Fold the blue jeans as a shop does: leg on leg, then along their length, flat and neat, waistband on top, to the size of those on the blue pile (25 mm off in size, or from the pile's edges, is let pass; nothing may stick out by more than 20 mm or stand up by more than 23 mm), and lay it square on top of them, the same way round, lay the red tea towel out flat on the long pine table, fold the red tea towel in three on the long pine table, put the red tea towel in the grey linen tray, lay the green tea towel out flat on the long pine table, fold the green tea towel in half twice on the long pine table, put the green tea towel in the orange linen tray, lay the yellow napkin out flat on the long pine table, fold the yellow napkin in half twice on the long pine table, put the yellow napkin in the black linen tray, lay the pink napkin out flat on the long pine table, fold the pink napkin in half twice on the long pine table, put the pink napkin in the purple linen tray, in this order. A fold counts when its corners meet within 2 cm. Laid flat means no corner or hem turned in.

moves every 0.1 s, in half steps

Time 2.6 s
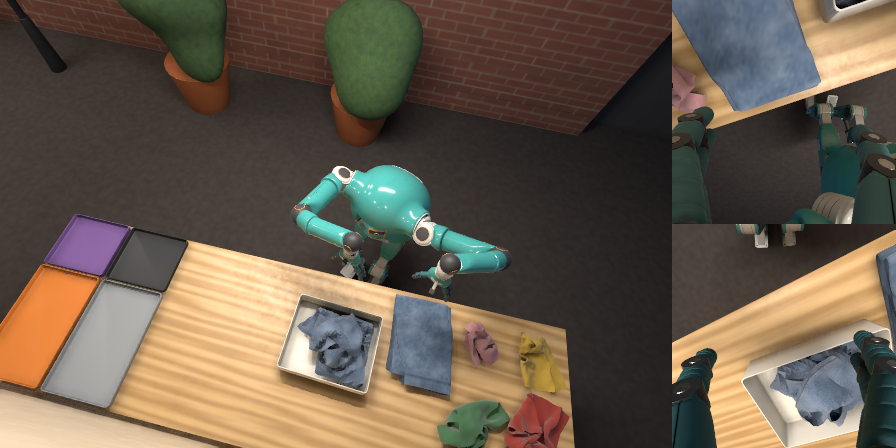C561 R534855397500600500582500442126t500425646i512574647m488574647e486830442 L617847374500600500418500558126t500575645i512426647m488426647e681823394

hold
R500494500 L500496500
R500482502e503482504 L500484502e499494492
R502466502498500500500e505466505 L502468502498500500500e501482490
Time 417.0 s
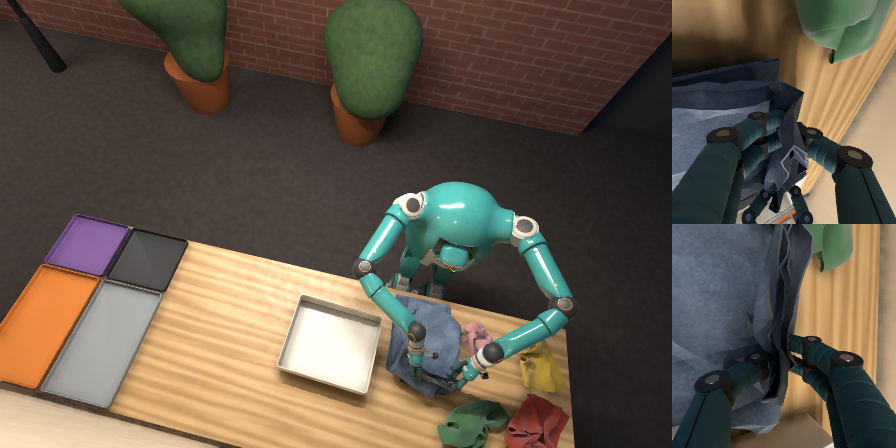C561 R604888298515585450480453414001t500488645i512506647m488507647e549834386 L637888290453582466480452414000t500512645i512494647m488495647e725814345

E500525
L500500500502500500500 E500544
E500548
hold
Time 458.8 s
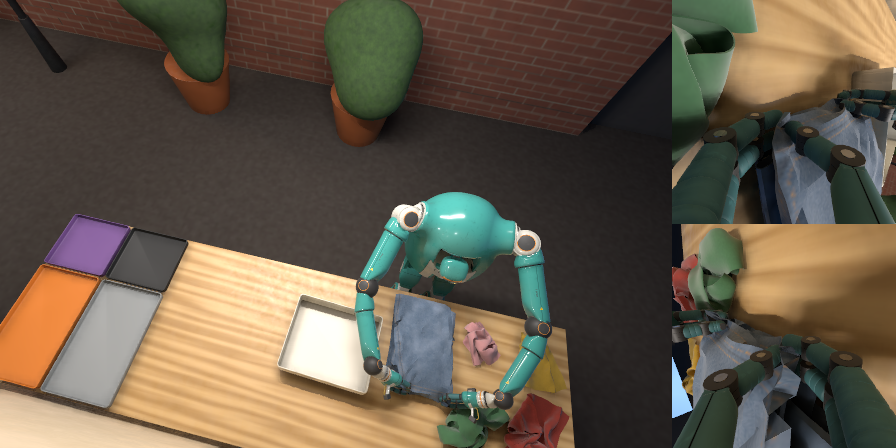C561 R596908284566569470428569502000t500492647i512506648m488507649e554855375 L635907274427569502435430531002t500510647i512492648m488491648e716845334

Rt500508496i500495497m500491496 Li500508498
Rt500518491i500487494m500482492 Lt500485493i500510495m500511495
Rt500527484i500481489m500476487 Lt500475487i500516491m500519491
Rt500529482i500479488m500474486 Lt500469481i500521487m500524487
Lt500470482i500521488
Lm500523488
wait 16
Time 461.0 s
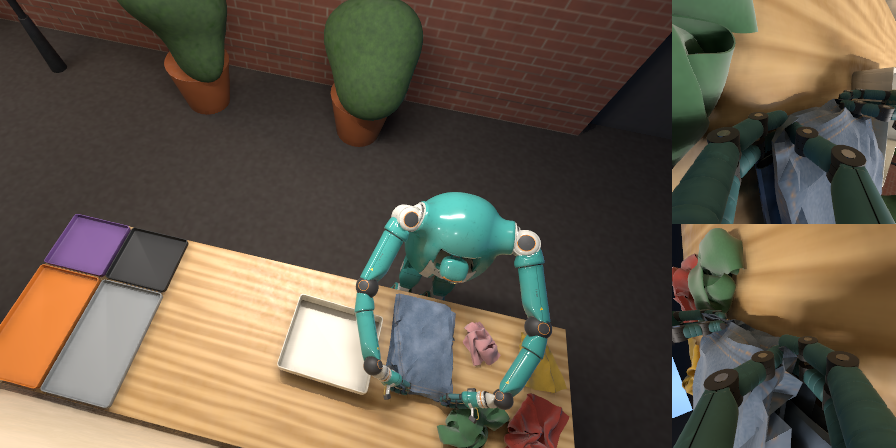C561 R596908284566569470428569502000t500494646i512503646m488505648e554855375 L635907274427569502435430531000t500508646i512495647m488492647e716845334

R501494504498500500500 L501492504
R502484508496500501500 L502482508498500500500
R502472510494500501500 L504470509494500501500
R505464513494500501500 L507462513492500502500
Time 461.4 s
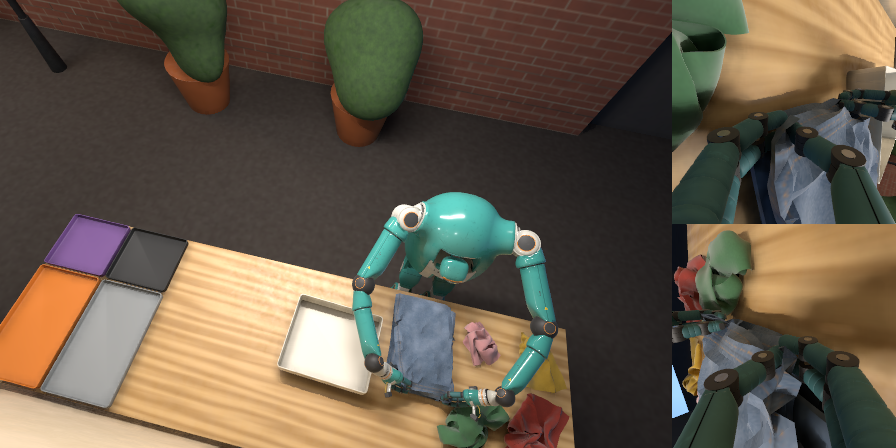C561 R597904286565569468427568500000t500494646i512503646m488505648e550855378 L636903276427568500435431533000t500508646i512495647m488492647e720843333

R506460515494500501500t500525485i500482490m500477487 L506460515492500502500
R506460515492500502500t500523487i500484492m500479489 L504462518494500501500e537466499
R503460514492500500500t500518491i500488494m500483492 L502466516494500501500
R499460513494500499500 L501464514494500501500
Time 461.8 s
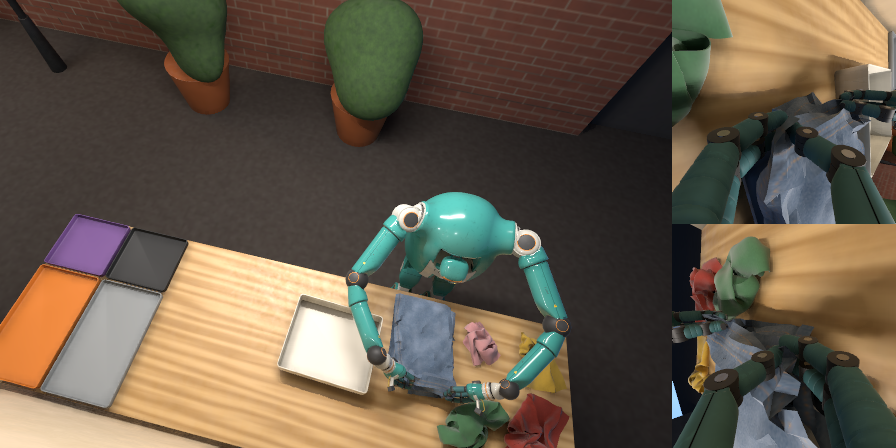C561 R598895289564568464426568496000t500494646i512503646m488505648e543853382 L636895279427568496436432536000t500508646i512495647m488492647e728836334

R501462512494500501500t500519490i500487494m500482491 L503464514494500501500
R505462511492500502500t500520490m500481491 L503464514493500504500
R504470509t500520489i500486493 L502472510
R501480506496498501500t500521489m500481490 L503480505496502501500
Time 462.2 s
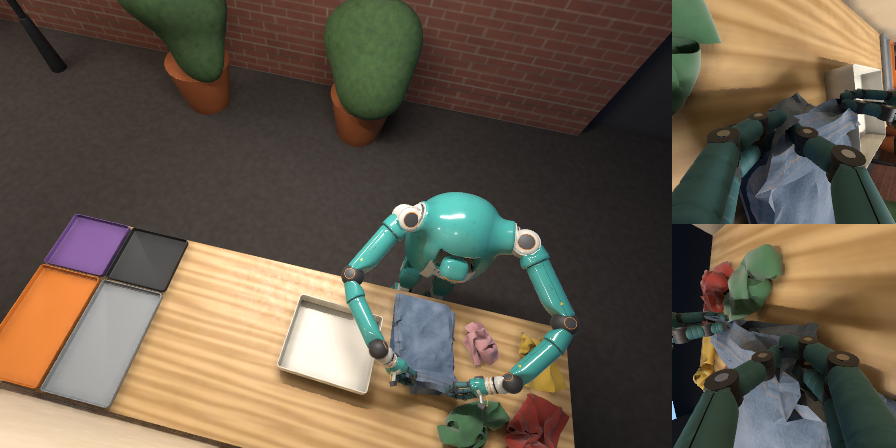C561 R598888291563567461426567493000t500494646i512504646m488505648e539850385 L637888281425566493437433539000t500508646i512495647m488492647e734831334

R500490502m500480490
Rt500522488i500485492
Rm500479489 L500500500
Rt500523487i500484492
Rm500478489 L500498502
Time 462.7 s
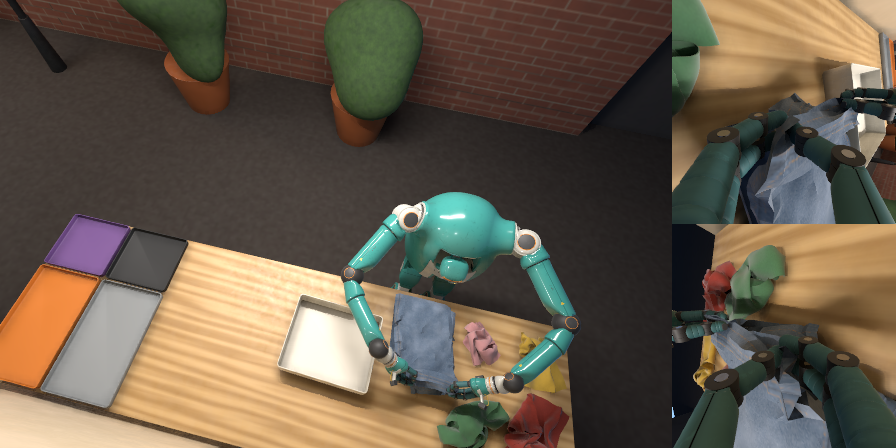C561 R598887291564567461426566492000t500494646i512504646m488505648e538849385 L637887281425566493437433540000t500508646i512495647m488492647e734831334

R502500501t500524486i500483491 L499494504498500500500
R505498503498502500500m500478488 L499488506496498501500
R505494505496502501500m500477488 L498480511494498501500
R508492506496500501500t500525485i500482490 L495472515492500502500
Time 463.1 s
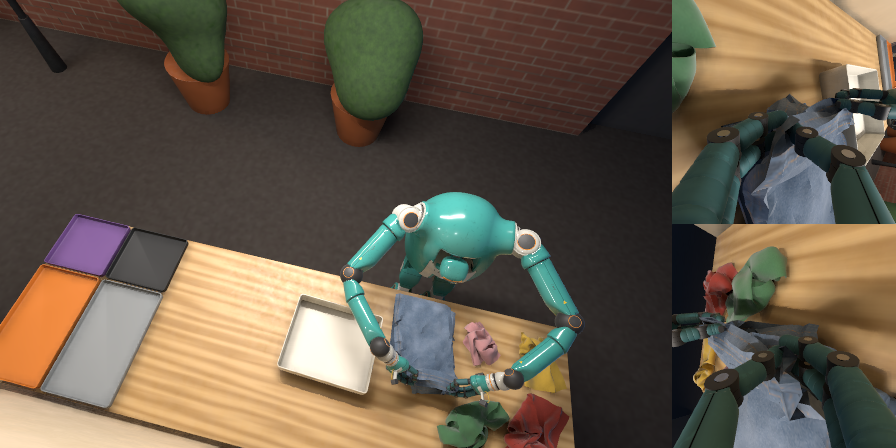C561 R599886292563566459425566492000t500494646i512503646m488505648e538849386 L637884283425565490437434542000t500508646i512495647m488492647e736828335

R510490508494500501500m500477487 L496464519490502502500
R511490510494500501500t500526484m500476487 L497460521488500503500
R509488512494500499500i500481490 L499456521488500503500
R509486512492500500500t500527484 L497454521488500503500
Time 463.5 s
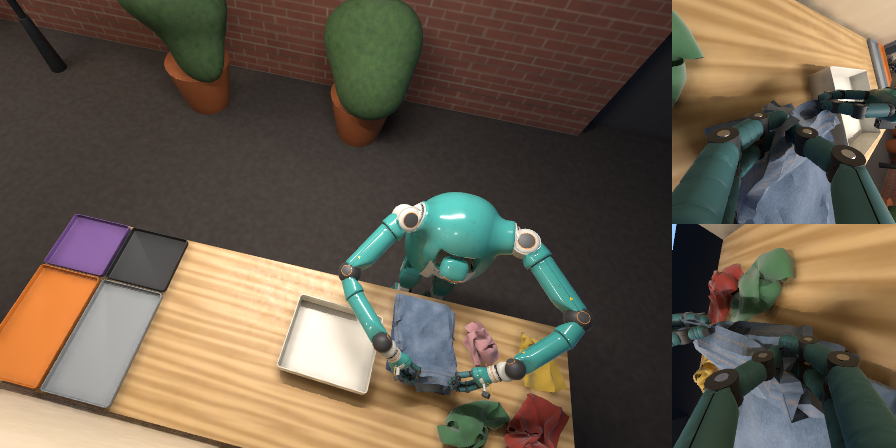C561 R601884294563564456425565488000t500494646i512503646m488505648e536849388 L636875287424563485438437547000t500508646i512495647m488492647e741822336

R509484512492500502500t500527483i500481489m500475486 L495456522488500503500
R511482512494498501500 L492456520486502503500
R509482512494500501500 L495458522486502503500
R509482512494500501500 L495458522489500505500e511452510
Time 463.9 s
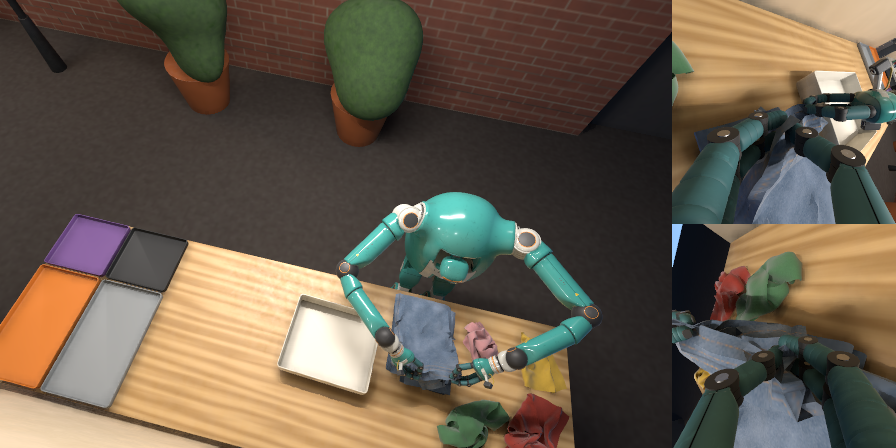C561 R603880296562563453424563485000t500494646i512503646m488505648e533848390 L635866292422559479440441554000t500508646i512495647m488492647e744814338

R510482514494500501500 L499456521491500504500e509452510
R510480516494500501500 L501456520490500502500e509458512
R510480516494500501500 L501456520492500502500e510462514
R510478518494500501500 L499454521492500502500e510464514
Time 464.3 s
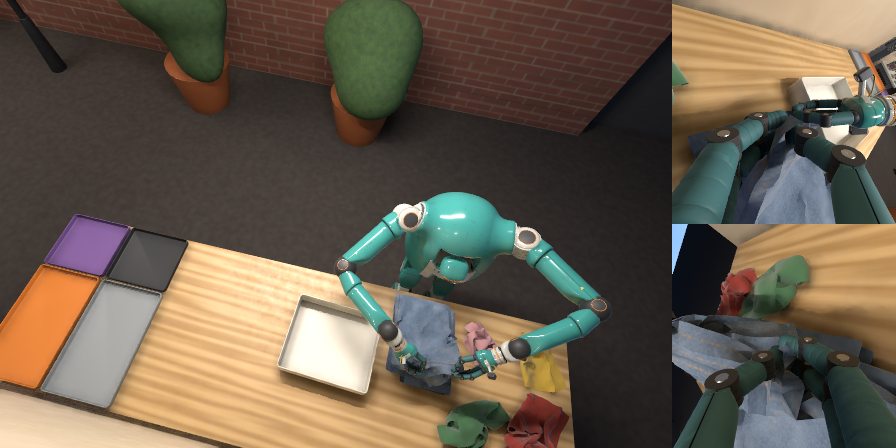C561 R605875300561561450423562482000t500494646i512503646m488505648e531846392 L635856296421556475441443558000t500508646i512495647m488492647e746804341

R508478519494500501500 L501456522492500502500
R511478520494500501500 L501458522492500502500
R513472520494500501500 L501454522492500502500
R511470522494500501500 L502456524492500502500
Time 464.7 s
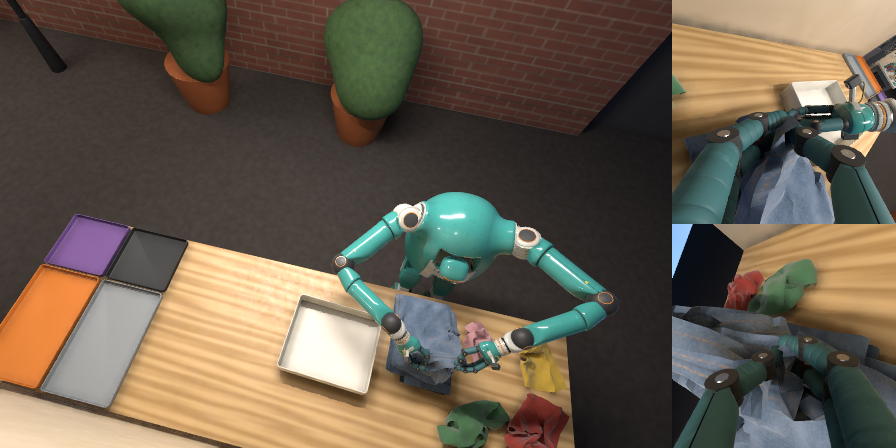C561 R608870304560560447422560480000t500494646i512503646m488505648e529844394 L635846301420553471442446561000t500508646i512495647m488492647e748797344

R509470522 L501456522492500502500
R507472521496498501500 L501456522492502502500
R507474519494498501500 L502460518494500501500
R506480517 L503468514496500501500
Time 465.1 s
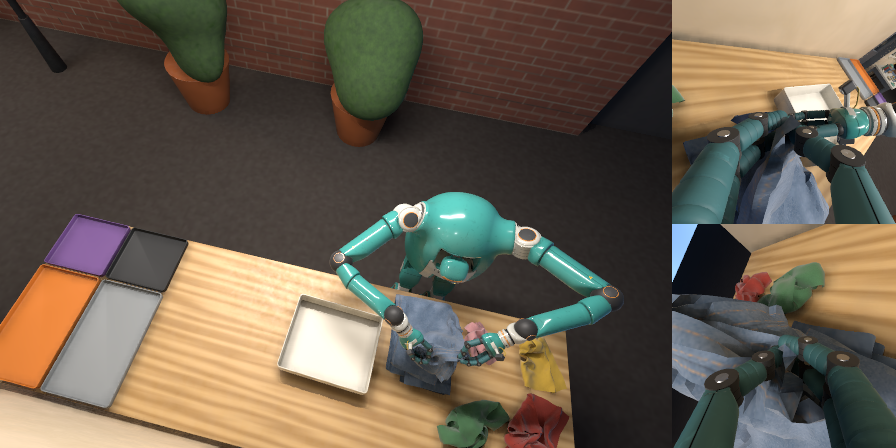C561 R609864308560559445422558477000t500494646i512503646m488505648e527841397 L635837305420551469442449564000t500508646i512495647m488492647e751793347

R505486513498500500500 L502474510496500501500
R504490509498500500500 L502484508
L499494504498500500500
hold
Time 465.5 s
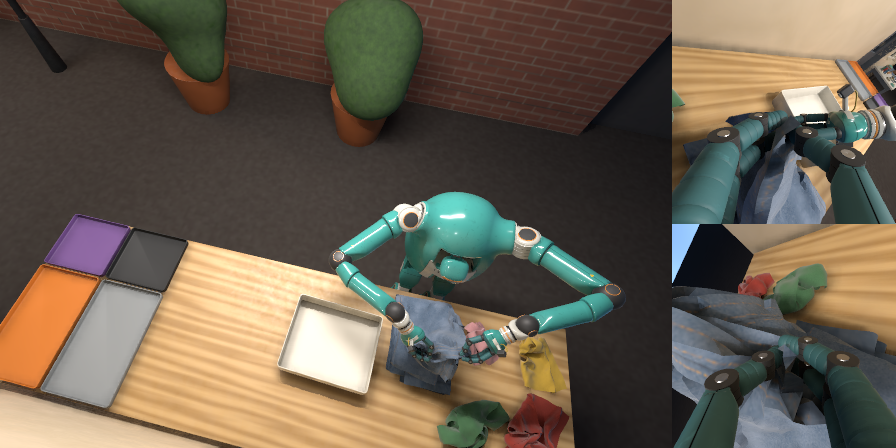C561 R610862310560558445422558477000t500494646i512503646m488505648e526840397 L635835307420550467443450565000t500508646i512495647m488492647e752792348

R500500500 L500498500
hold
hold
L500500500
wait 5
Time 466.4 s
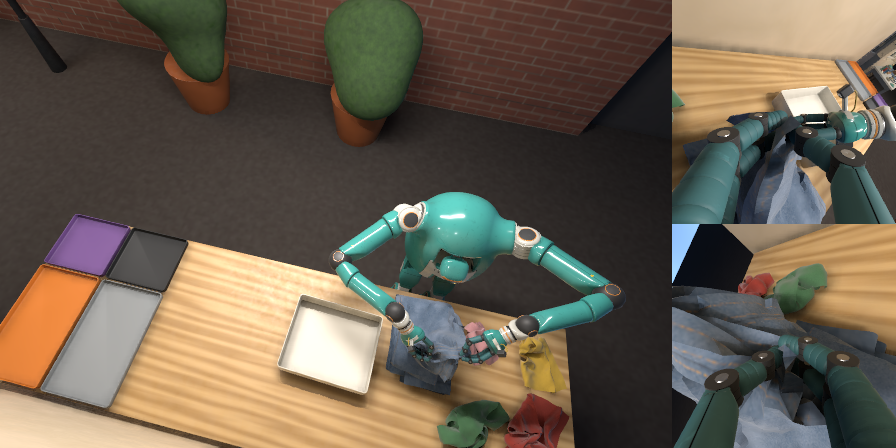C561 R610862310560558445422558477000t500494646i512503646m488505648e526840397 L635834307420550467443450565000t500508646i512495647m488492647e752792348

R495506497502500500500 L492504500502500500500
R488512493504500499500 L483510496504500499500e481496488
R478520487508500498500 L470514493506500499500e469498481
R471526482510500498500 L459516493506500499500e461502474
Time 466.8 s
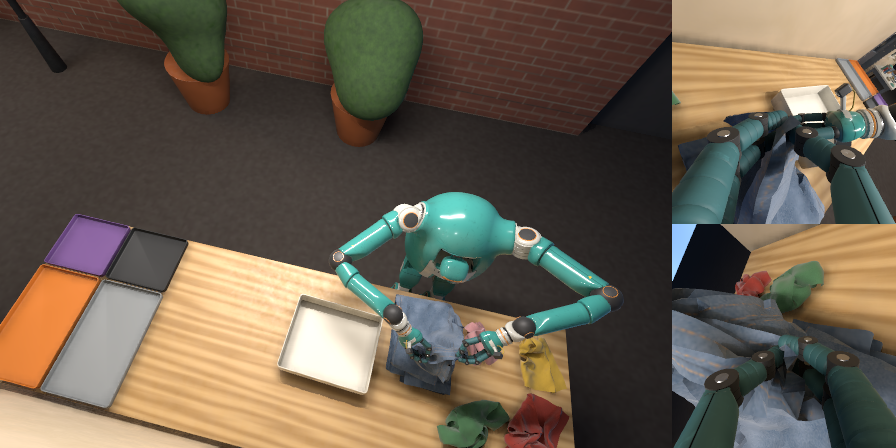C561 R607865308560560447422559479000t500494646i512503646m488505648e526841397 L632837306420551469442449563000t500508646i512495647m488492647e748792346

R469526483512500497500 L455518494508500498500e457506475
R469528483512500497500 L457522494508500498500e457508475
R471524480510500498500 L459518491506500499500
R471536480512502497500 L461526491508500498500
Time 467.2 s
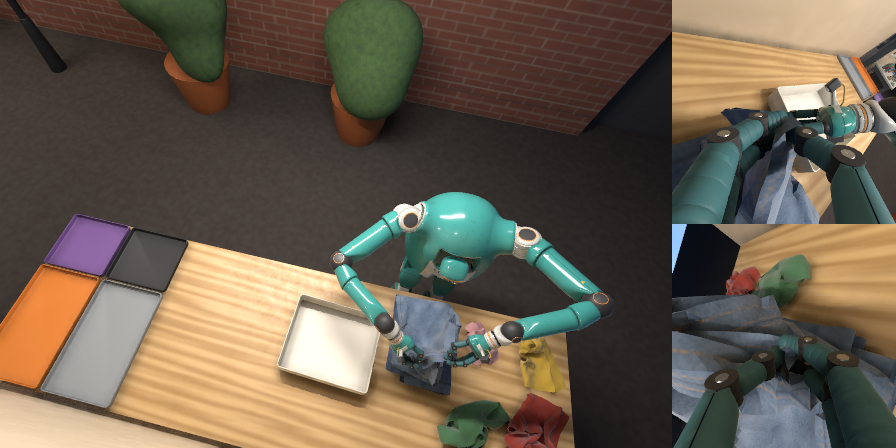C561 R601871305562563452424562484000t500494646i512503646m488505648e527843396 L622841304421554472442446561000t500508646i512495647m488492647e739793340

R468526479510502498500 L461518491508500498500
R469528481512500497500 L459516491508500498500
R469530483512500497500 L459520493508500498500
R472528484512500497500 L461520493508500498500
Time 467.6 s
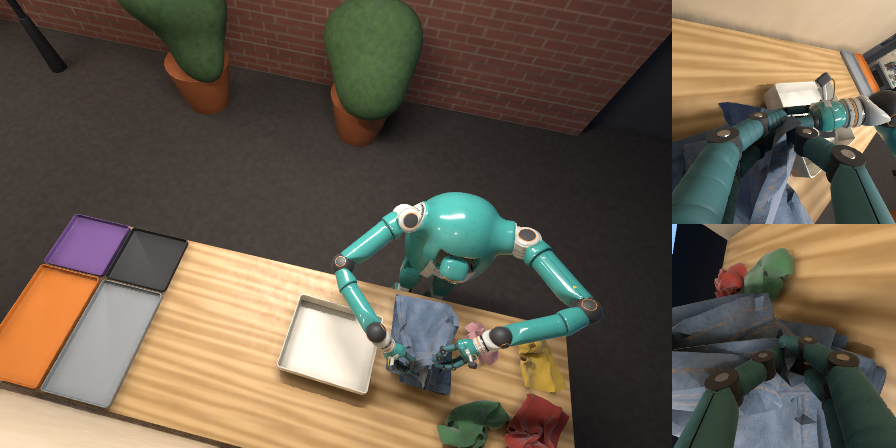C561 R594877300563565457425565489000t500494646i512503646m488505648e529845394 L613846302421557475441443558000t500508646i512495647m488492647e730796336

R476522487508500498500 L470514493506500499500
R483516490506500499500 L480510494
R493510496 L491504496
hold
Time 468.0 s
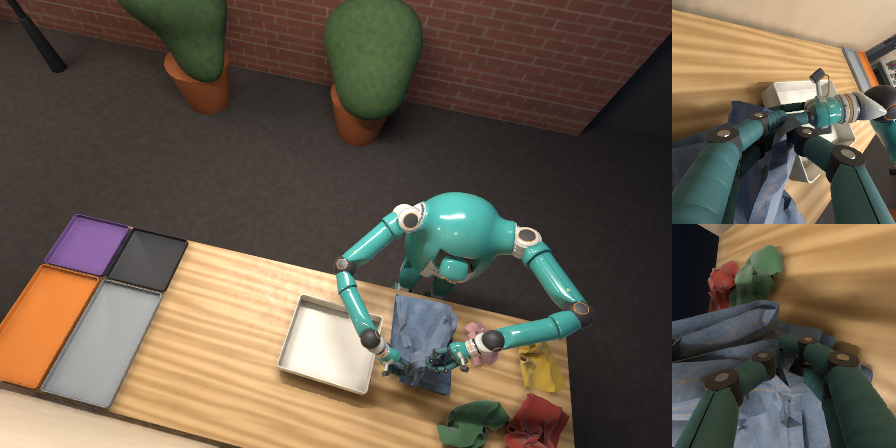C561 R590881298564566461426567492000t500494646i512503646m488505648e531846393 L608848301422558477441442556000t500508646i512495647m488492647e724798334

L500498500
hold
hold
hold
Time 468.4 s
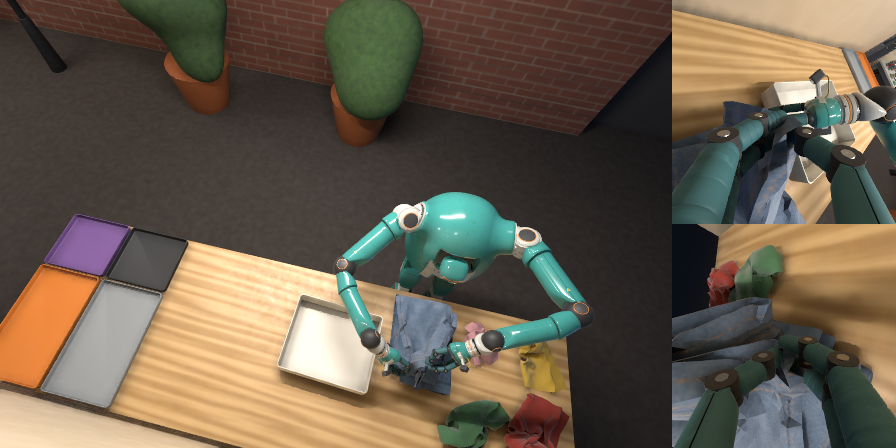C561 R590881298564566461426567492000t500494646i512503646m488505648e531846393 L608848301422558477441442556000t500508646i512495647m488492647e724798334

hold
hold
hold
R487500499 L490502500504500499500
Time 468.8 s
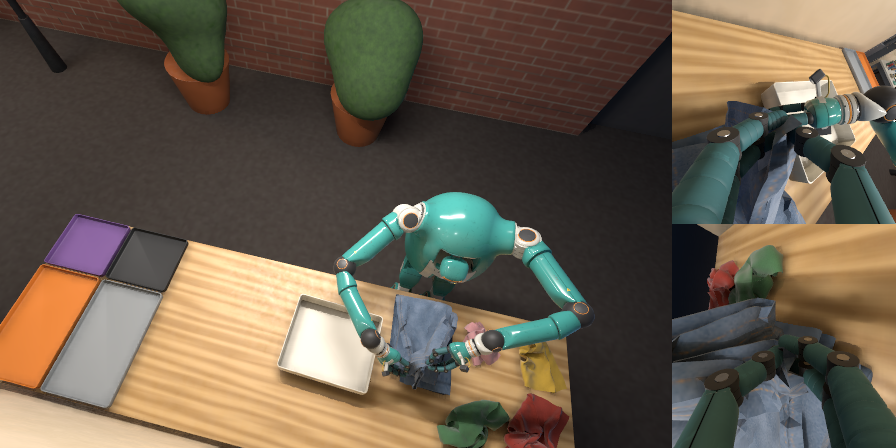C561 R590881298564566461426567492000t500494646i512503646m488505648e531846393 L608848301422558477441442556000t500508646i512495647m488492647e724798334

R475500498502500501500 L477506499506500499500
R460500497506500501500 L463514499508500500500
R454498497508500498500 L454522497510500498500
R454500498508500498500 L457528494510500498500
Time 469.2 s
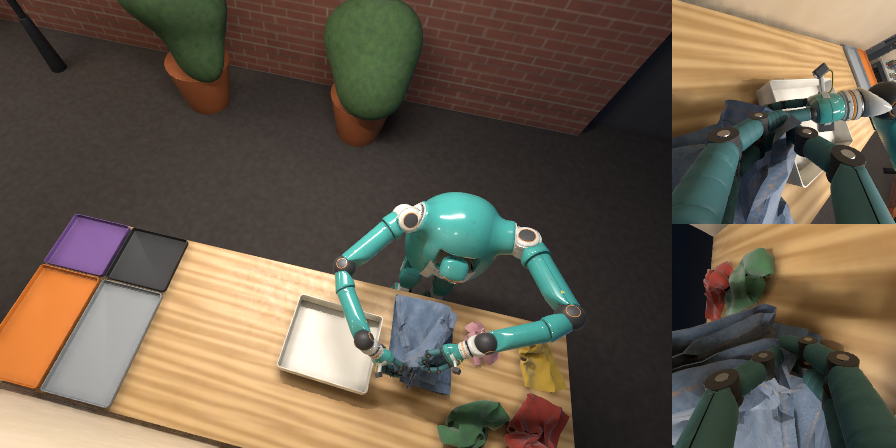C561 R583881298564567463426567495000t500494646i512503646m488505648e530845393 L601851301423560480440440553000t500508646i512495647m488492647e717801332

R462500497508500498500 L465530492510500498500
R473498492508500498500 L477530491510498498500
R487498489508500498500 L487530489510498498500
R495502489508500498500 L495530487512500497500
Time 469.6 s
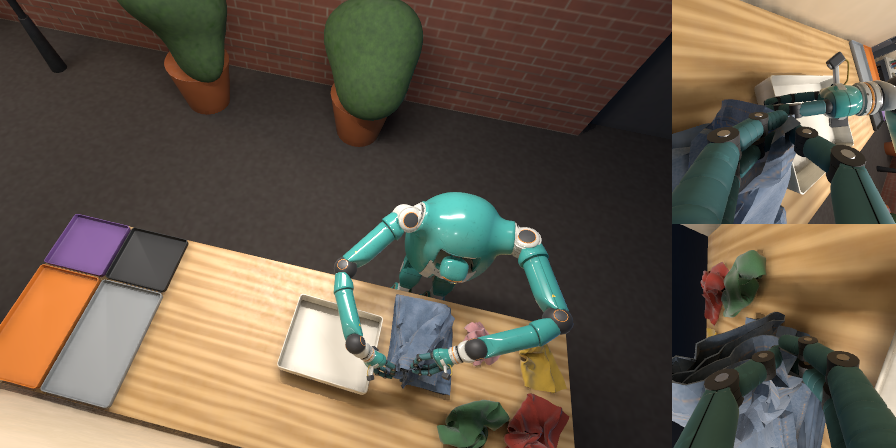C561 R577881296565568467427569499000t500494646i512503646m488505648e532844390 L596858299424563484439437548000t500508646i512495647m488492647e710807331

R498508492508500498500 L501534485514500497500
R498508492508500498500 L500536484512500499500
R498508490508500498500 L500540482512500497500
R498508492506500499500 L503536485510500498500
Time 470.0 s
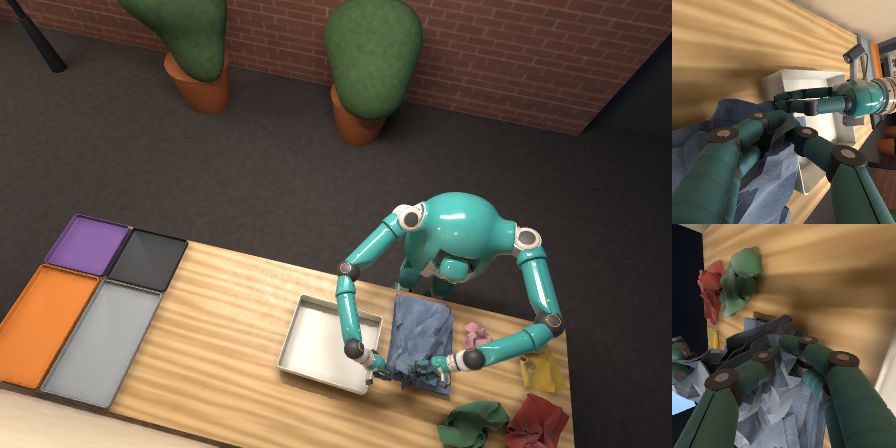C561 R576883295566569471428570503000t500494646i512503646m488504648e535844386 L596866295425565491437434542000t500508646i512495647m488492647e708816330

R499504494 L504524489508500498500
L503512495
R500500500
R500500500502500500500
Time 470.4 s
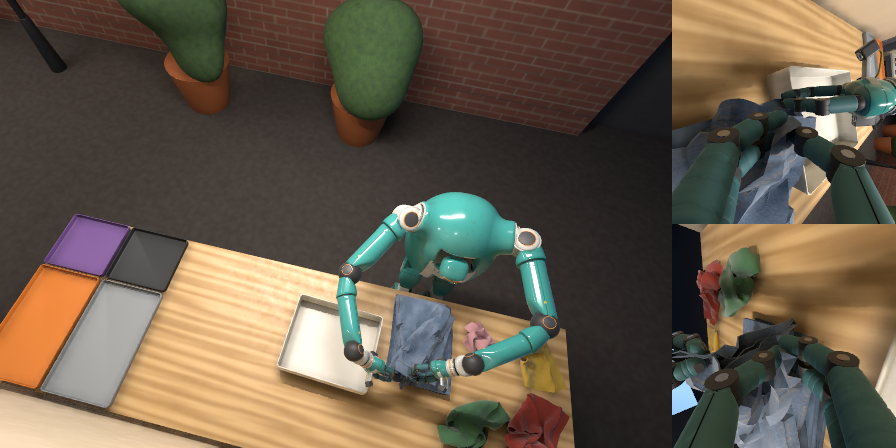C561 R576883294566569472428570504000t500494646i512503646m488504648e536844385 L596869294425566493437433540000t500508646i512495646m488492647e707820330

hold
hold
hold
hold
R500502500 L503502497
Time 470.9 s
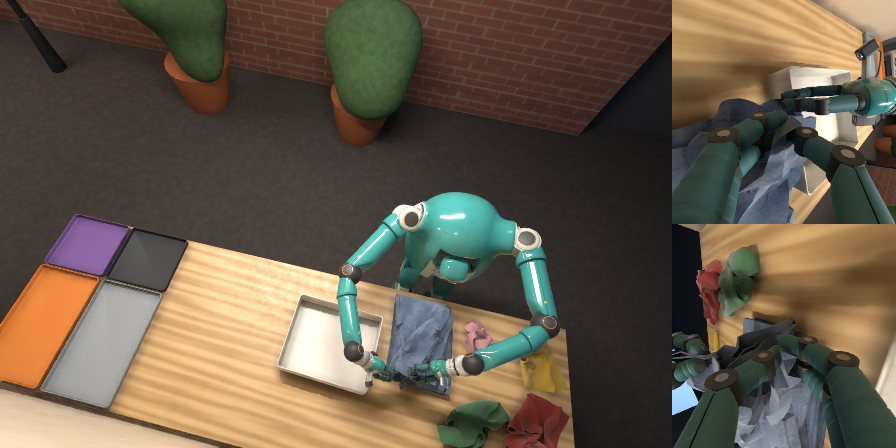C561 R576883294566569472429570504000t500494646i512503646m488504648e536843385 L596869294425566493437433540000t500508646i512495646m488492647e707820330

R501502498 L509506494502500500500
R503502497502500500500 L518512490506500499500
R505500497 L523514486508500498500
R507502494504500499500 L531516482508500498500
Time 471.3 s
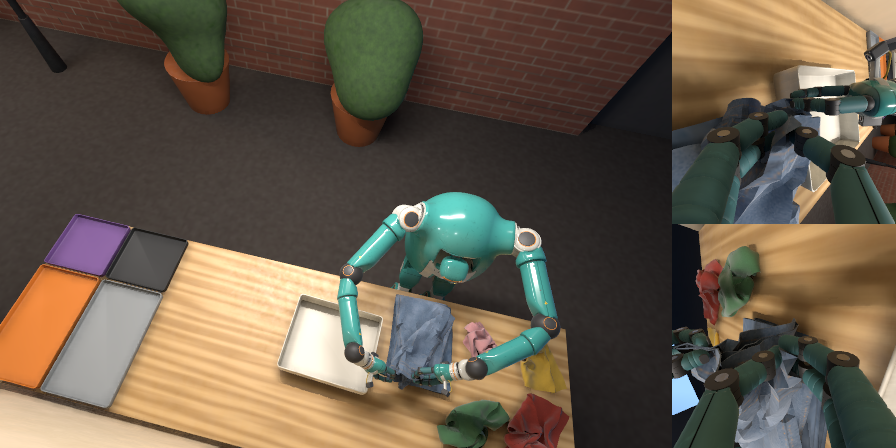C561 R577884293567570473429570505000t500494646i512503646m488504648e537844384 L600872292426567496436432537000t500508646i512495646m488492647e708822330

R509504494504500499500 L537516481510500498500
R513502495504500499500 L541520480510500498500
R515502494504500501500 L539520481510500498500
R517504494504500499500 L539520483510500498500
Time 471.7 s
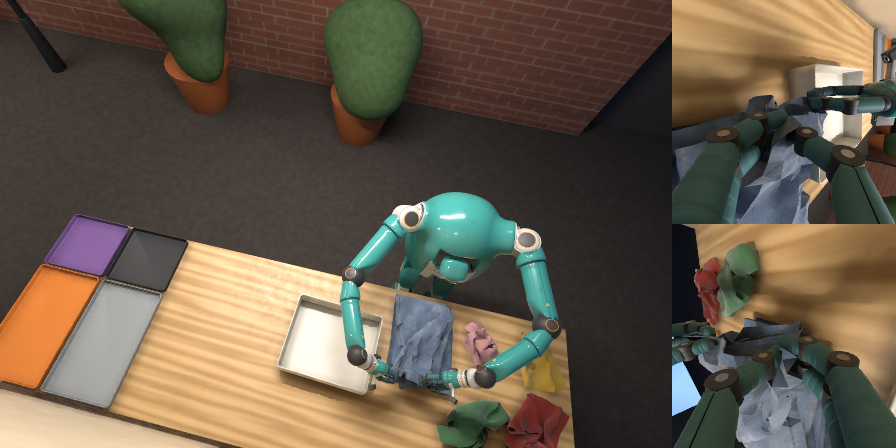C561 R580884292567570475429570507000t500494646i512503646m488504648e539843382 L609876288427569501435431532000t500508646i512495646m488492647e712826330

R519506493504500499500 L537520483510500498500
R521506493504500499500 L537520481510500498500
R523506493504500499500 L535518482510500498500
R521508493504500499500 L535518483510500498500
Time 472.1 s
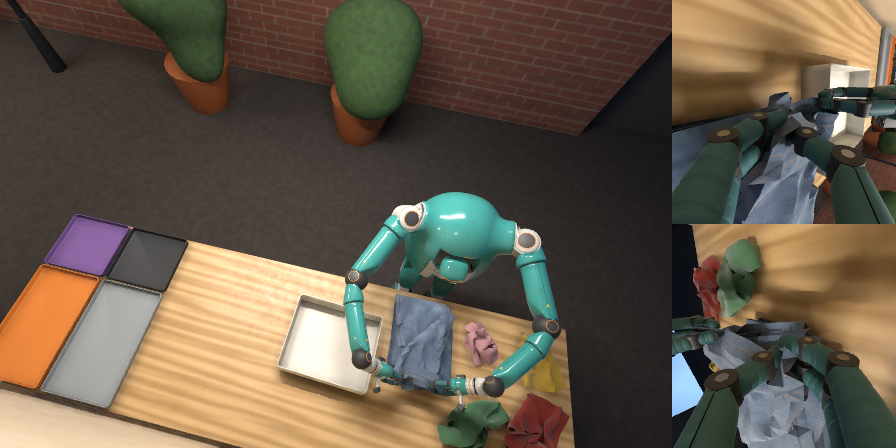C561 R585886291567570477430570509000t500494646i512503646m488504648e542844379 L617880284428569506434430527000t500508646i512495646m488492647e714830330

R519508492504500499500 L534520486508500498500
R519506493504500499500 L536524485507500496500
R519506493504500499500 L536528485510500498500
R519506492504500499500 L534530486508500498500
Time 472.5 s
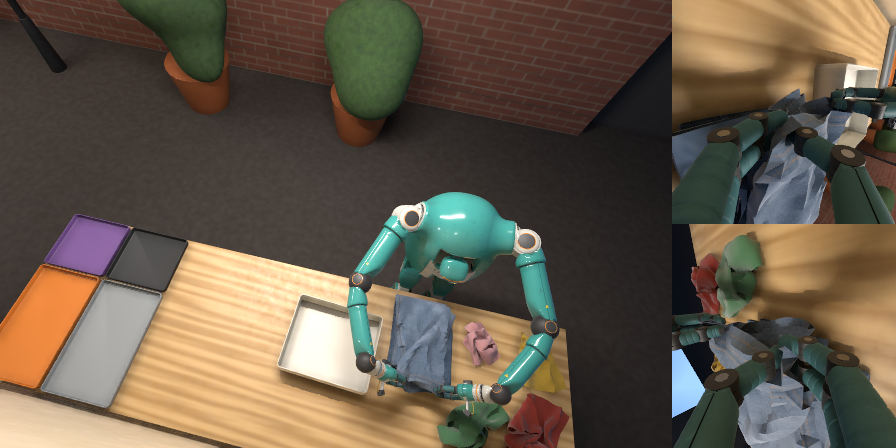C561 R589887289568570480430571511000t500494646i512503646m488504648e546844376 L625886281429570510433429523000t500508646i512495646m488492647e714833331

R519508492504500499500 L532534486508500498500
R517506492504500499500 L528530489508500498500
R513506495504500499500 L522524491506500499500
R509504496 L515516494503500497500
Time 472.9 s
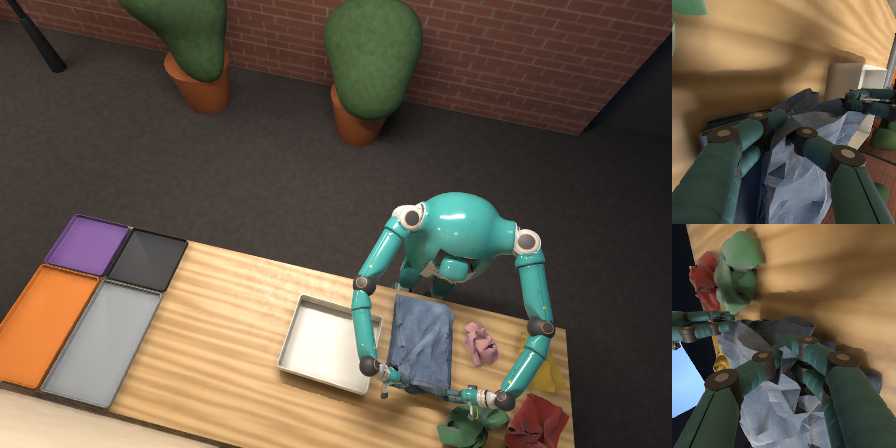C561 R592889288569570482431571513000t500494646i512503646m488504648e550844373 L630892279430570513432429519000t500508646i512495646m488492647e713837331

R508504498 L509512496503500497500
hold
R500500500 L502502500
hold
hold
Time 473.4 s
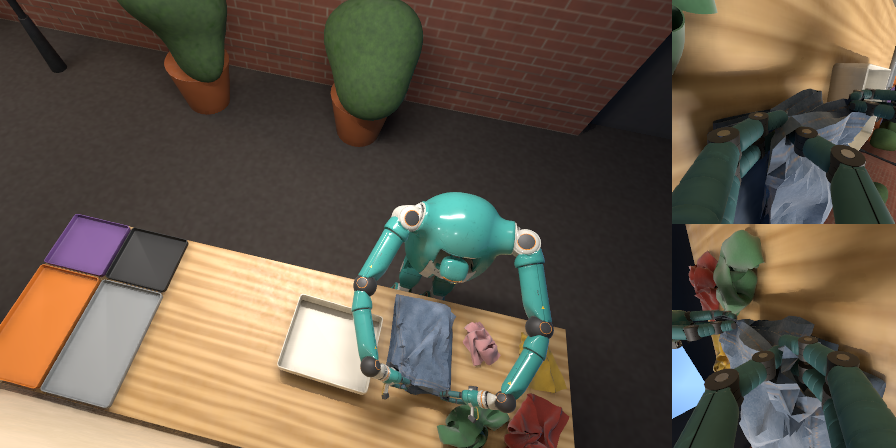C561 R593889287568571481431571513000t500494646i512503646m488504648e550844373 L631893278431571514432429519000t500508646i512495646m488492647e712837331

hold
hold
R501502494 L499502496
R500504490 L498502492
R503506485 L496502484
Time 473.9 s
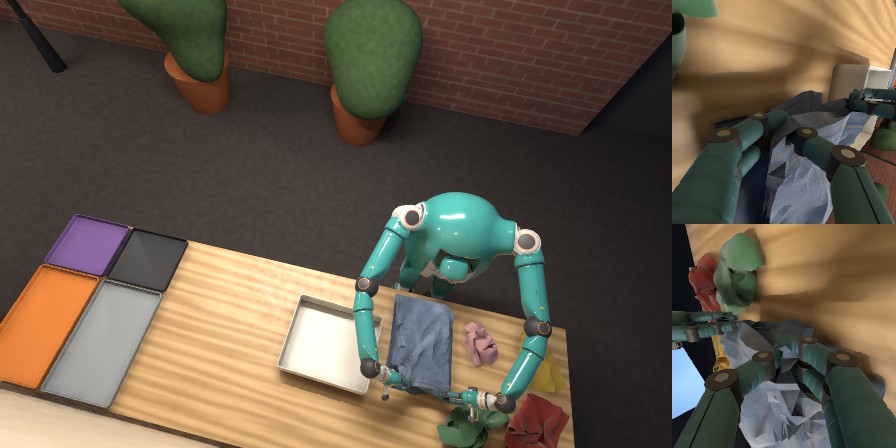C561 R593890286568570481431571513000t500494646i512503646m488504648e552844372 L631893277431571514432429519000t500508646i512495646m488492647e710838331

R502506483 L499502478
R502508481 L501504477
R502508481 L501504479
R502506483 L498500484
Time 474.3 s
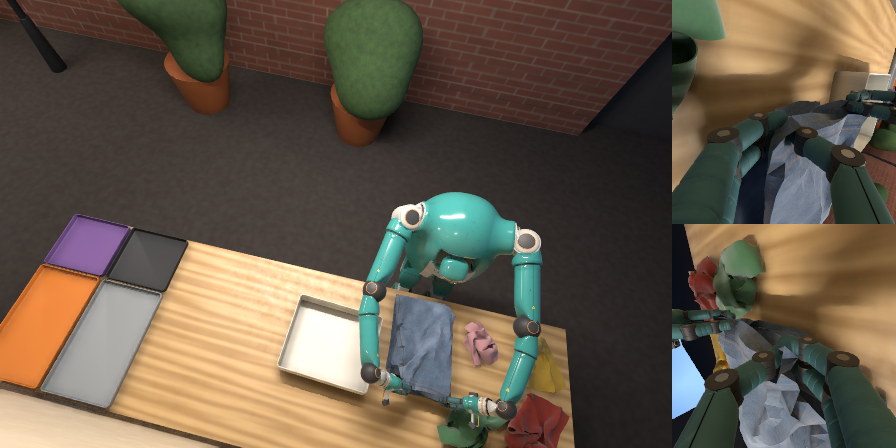C561 R593891282569570482431571513000t500494646i512503646m488504648e559842367 L631894272431571514432429519000t500508646i512495646m488492647e700838332

R501504487 L498500490
hold
hold
hold
hold
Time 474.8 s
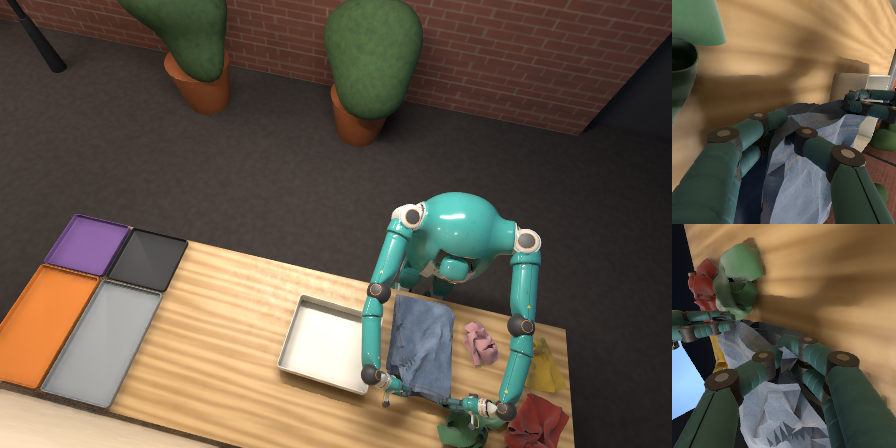C561 R593892281569570481431571513000t500494646i512503646m488504648e563841365 L631894272431571514432429519000t500508646i512495646m488492647e695838333

R500504502 L502500501
R503506503502496500500 L505500503
R508510506502492500500 L508502506
R514512509500492500500 L509502510
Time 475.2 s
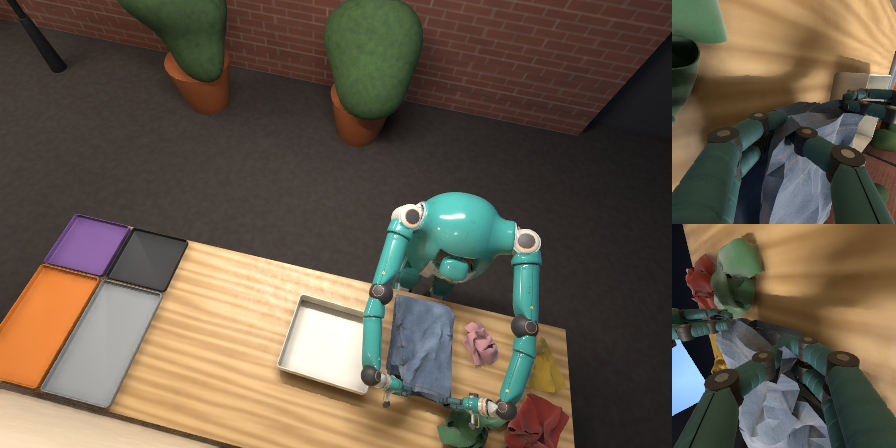C561 R594893282569570484431571512000t500494646i512503646m488504648e566840364 L631894272431571514432430519000t500508646i512495646m488492647e700838332

R513518511500492500500 L509504512
R511518510500490500500 L509502512
R512512507500492500500 L507500511500500502500
R512508505500494502500 L506502509
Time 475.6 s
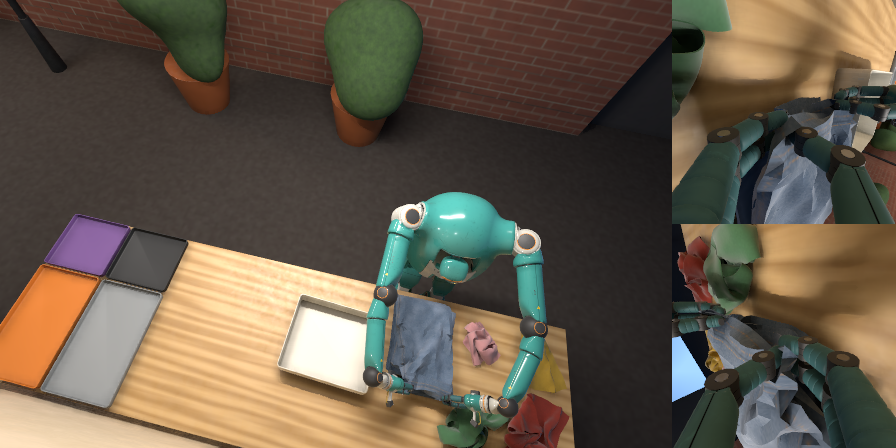C561 R597896284570570488430571507000t500495646i512503646m488504648e569841363 L633895275431571514432429519000t500508646i512495646m488492647e708838332

hold
hold
hold
hold
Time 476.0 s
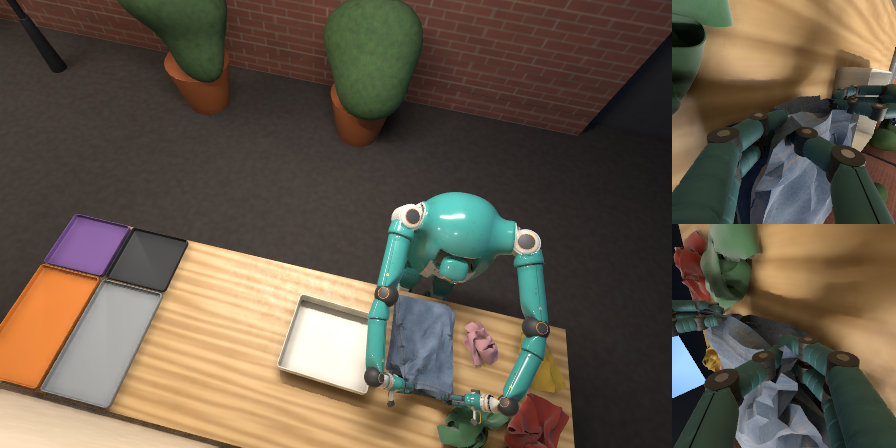C561 R597897284570571489429570507000t500495646i512503646m488504648e570841362 L633895275430570514432429518000t500508646i512495646m488492647e709839332

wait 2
Rt500526484i500481490m500476487
Rt500512492i500495496m500490494
Rt500483500i500521501m500518499
Rt500466501i500539501m500537499
Rt500464501i500539501m500538499
Rt500472499m500528499
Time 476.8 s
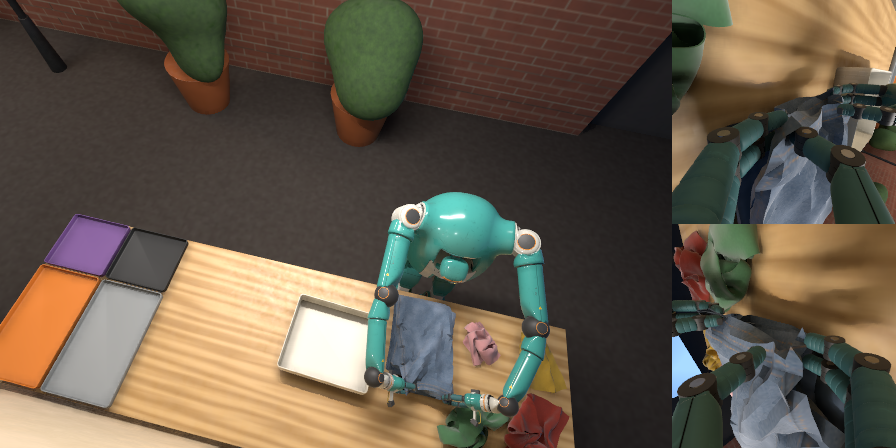C561 R597897284570571489429570507048t500468647i512533648m488532648e570841362 L633895275430570514432429519000t500508646i512495646m488492647e709839332

Rt500487499m500512499
hold
Ri500501500
hold
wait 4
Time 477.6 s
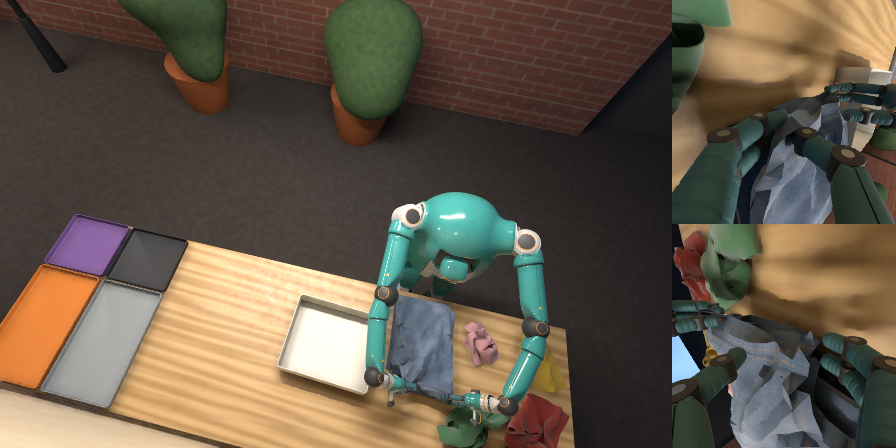C561 R597897284570571489429570507072t500455646i512545647m488544647e570841362 L633895275430570514432429519000t500508646i512495646m488492647e709839332

R500504502498500499500
R499510504
R497516507496498501500
R499516506494498501500
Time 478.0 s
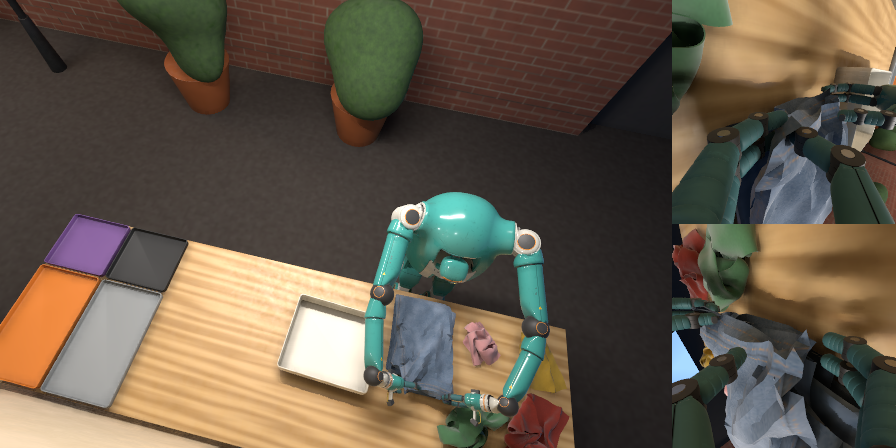C561 R597899285570571488429570504072t500455646i512545647m488544647e567843364 L633895275430570514432429519000t500508646i512495646m488492647e709839332

R499512506494498501500
R501506506494498499500
R509500502496498499500
R515500501498498500500
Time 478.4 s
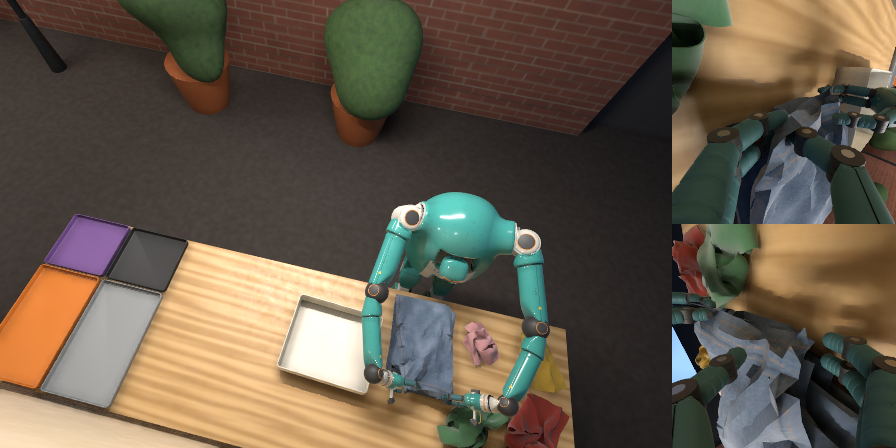C561 R598900286570570486429571501072t500455646i512545647m488544647e562846367 L633895275430570514432429519000t500508646i512495646m488492647e709839332

R516498496498498500500
R514500497
hold
hold
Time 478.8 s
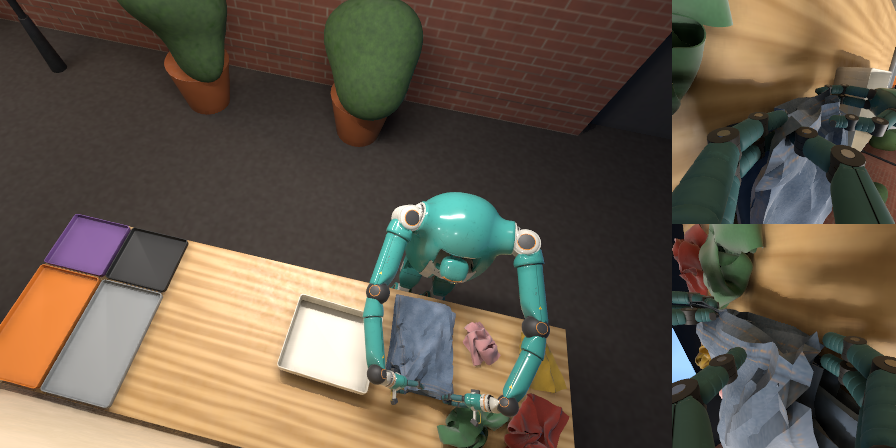C561 R601900285570570486429570500072t500455646i512545647m488544647e563847367 L633895275430570514432429519000t500508646i512495646m488492647e709839332

hold
Rt500505500i500495500m500495500
hold
Rt500505500i500495500m500495500
Rt500505500i500495500m500495500
Rt500505500i500495500m500495500
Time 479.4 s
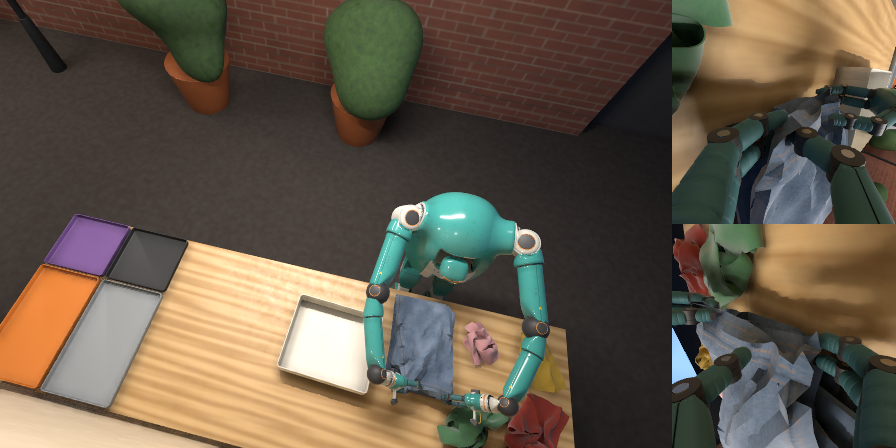C561 R601900285570570486429570500061t500460646i512539647m488539647e563847367 L633895275430570514432429519000t500508646i512495646m488492647e709839332

Rt500505500i500495500m500495500
Rt500505500i500495500m500495500
Rt500505500i500495500m500495500
Rt500505500i500495500m500495500
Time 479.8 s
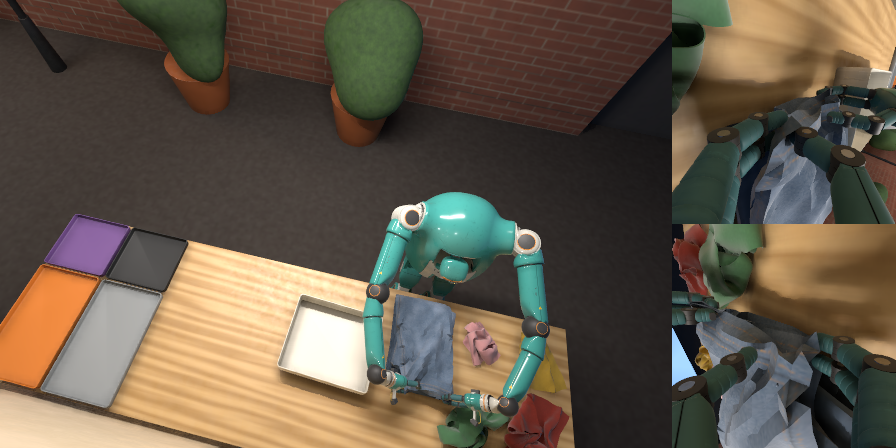C561 R601900285570570486429570500051t500466646i512533647m488535647e563847367 L633895275430570514432429519000t500508646i512495646m488492647e709839332

Rt500505500i500495500m500495500
Rt500505500i500495500m500494500
Rt500505500i500495500
Rt500505500i500495500m500494500
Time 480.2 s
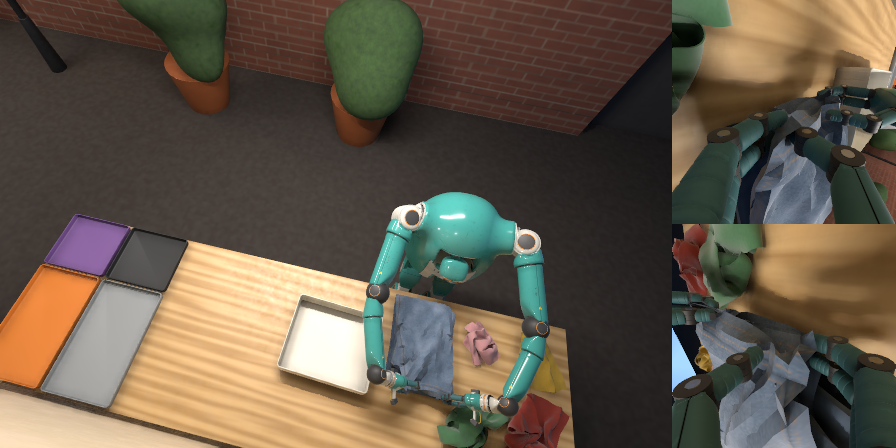C561 R600900285570570486429570499041t500472646i512528647m488532647e563847367 L633895275430570514432429519000t500508646i512495646m488492647e709839332

Rt500505500i500495500m500494499
Rt500505500i500494500m500493499
Rt500505500i500494500m500493499
Rt500505500i500494500
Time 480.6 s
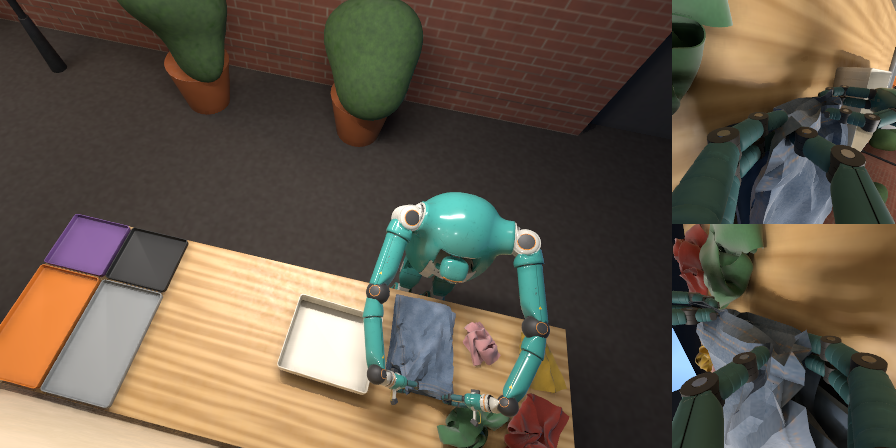C561 R601900285570570486429570499029t500478646i512522647m488527647e563846367 L633895275430570514432429519000t500508646i512495646m488492647e709839332

Rt500505500i500494500m500495500
Rt500505500i500494500m500495500
Rt500505500i500494500m500495500
Rt500505500i500494500m500495500
